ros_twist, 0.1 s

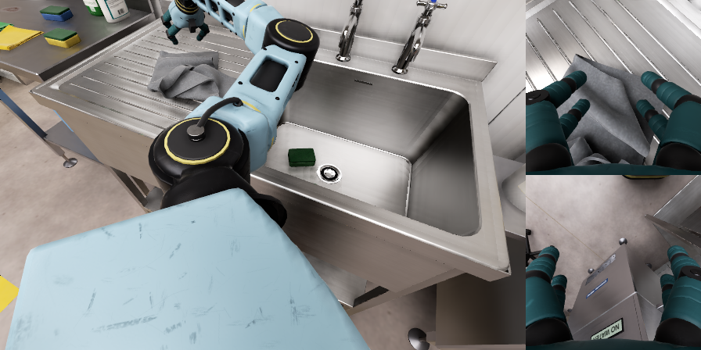R 418 -242 1033, 0 0 -100, 0 100 0, 112, tips 19 -66 131, 19 66 131, -19 66 131, -19 -66 131. L 120 866 990, -13 66 -74, 99 12 -6, 57, tips 19 37 131, 19 -36 131, -19 -36 131, -19 36 131. Camera 78 71 1300, 20 56 -80, 94 -34 0

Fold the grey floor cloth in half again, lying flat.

right_twist: {linear: {x: 0.000, y: 0.000, z: 0.000}, angular: {x: 0.00, y: 0.00, z: 0.00}}
right_gripper: {position: 0.112}
right_thumb: {thumb_x: 0.000, thumb_y: 0.000, thumb_z: 0.000}
right_index: {index_x: 0.000, index_y: 0.000, index_z: 0.000}
right_middle: {middle_x: 0.000, middle_y: 0.000, middle_z: 0.000}
right_ring: {ring_x: 0.000, ring_y: 0.000, ring_z: 0.000}
left_twist: {linear: {x: 0.034, y: 0.007, z: -0.039}, angular: {x: 0.05, y: 0.01, z: 0.43}}
left_gripper: {position: 0.047}
left_thumb: {thumb_x: 0.000, thumb_y: -0.076, thumb_z: -0.009}
left_index: {index_x: 0.000, index_y: 0.096, index_z: -0.010}
left_middle: {middle_x: 0.000, middle_y: 0.104, middle_z: -0.010}
left_ring: {ring_x: 0.000, ring_y: -0.106, ring_z: -0.010}
